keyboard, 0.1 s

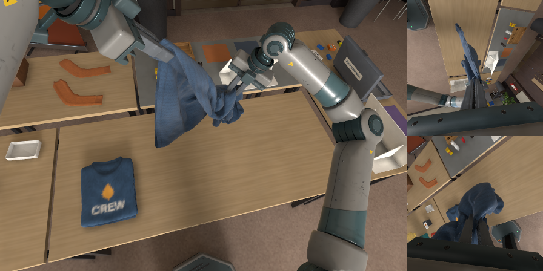R 129 588 505, -33 94 8, 86 34 -37, 12. L -58 307 370, 48 77 42, -45 -19 87, 3. Base. Camera 1253, 6 86 50, 100 -7 0

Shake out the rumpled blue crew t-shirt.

R> x6
